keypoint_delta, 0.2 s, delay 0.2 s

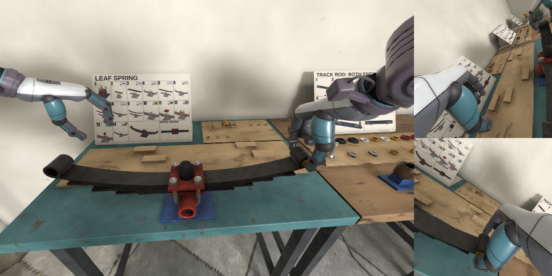R 231 234 315, 0 100 0, -5 0 100, 35, tips 22 19 153, 21 96 155, 9 54 93. L -335 217 424, 19 97 18, -69 26 -68, 57, tips 21 -19 153, 30 -97 155, 6 -96 155. Base. Head -4 31. Camera 386, 0 52 86, 100 0 0

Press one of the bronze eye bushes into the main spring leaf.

R500500503500500496500500505t500500500i500500500m500500500 L500500500503499503497501497t500500500i500500500m500500500 B500500500
